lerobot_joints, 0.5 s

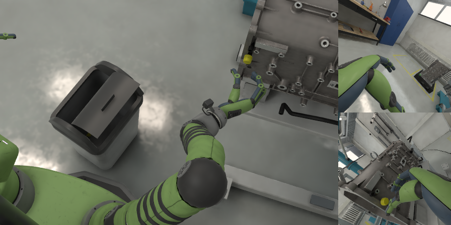R joints 23 8 9 145 20 -65 55, 584 -413 926, 97 11 -21, 11 -99 0, 45, tips 15 11 146, 23 71 144, 6 71 144. L joints 16 15 -14 142 -11 -52 61, 571 405 806, 79 -39 -47, -43 -90 2, 118, tips 15 27 141, 23 -110 144, 6 -110 144. Torso joints 280. Camera -130 -413 2358, 35 11 -93, 31 -95 0
{"right_j1.pos": 23.0, "right_j2.pos": 7.9, "right_j3.pos": 9.0, "right_j4.pos": 144.8, "right_j5.pos": 20.1, "right_j6.pos": -65.5, "right_j7.pos": 55.3, "right_grip.pos": 38, "right_thumb_x.pos": 15.0, "right_thumb_y.pos": 11.0, "right_thumb_z.pos": 146.3, "right_index_x.pos": 23.0, "right_index_y.pos": 70.5, "right_index_z.pos": 143.6, "right_middle_x.pos": 6.4, "right_middle_y.pos": 70.7, "right_middle_z.pos": 143.6, "left_j1.pos": 16.0, "left_j2.pos": 15.5, "left_j3.pos": -14.2, "left_j4.pos": 142.4, "left_j5.pos": -11.3, "left_j6.pos": -51.8, "left_j7.pos": 60.9, "left_grip.pos": 100, "left_thumb_x.pos": 15.1, "left_thumb_y.pos": 27.5, "left_thumb_z.pos": 140.9, "left_index_x.pos": 23.2, "left_index_y.pos": -110.2, "left_index_z.pos": 143.8, "left_middle_x.pos": 6.1, "left_middle_y.pos": -110.3, "left_middle_z.pos": 143.7, "t1.pos": 280.2}

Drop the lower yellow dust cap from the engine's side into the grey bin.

{"right_j1.pos": 22.4, "right_j2.pos": 10.5, "right_j3.pos": 9.3, "right_j4.pos": 141.9, "right_j5.pos": 21.0, "right_j6.pos": -65.4, "right_j7.pos": 54.4, "right_grip.pos": 38, "right_thumb_x.pos": 15.0, "right_thumb_y.pos": 10.7, "right_thumb_z.pos": 145.8, "right_index_x.pos": 23.0, "right_index_y.pos": 70.8, "right_index_z.pos": 143.6, "right_middle_x.pos": 6.4, "right_middle_y.pos": 70.6, "right_middle_z.pos": 143.3, "left_j1.pos": 16.0, "left_j2.pos": 15.5, "left_j3.pos": -14.2, "left_j4.pos": 142.4, "left_j5.pos": -11.3, "left_j6.pos": -51.8, "left_j7.pos": 60.9, "left_grip.pos": 100, "left_thumb_x.pos": 15.1, "left_thumb_y.pos": 27.5, "left_thumb_z.pos": 140.9, "left_index_x.pos": 23.2, "left_index_y.pos": -110.2, "left_index_z.pos": 143.8, "left_middle_x.pos": 6.1, "left_middle_y.pos": -110.3, "left_middle_z.pos": 143.7, "t1.pos": 280.1}
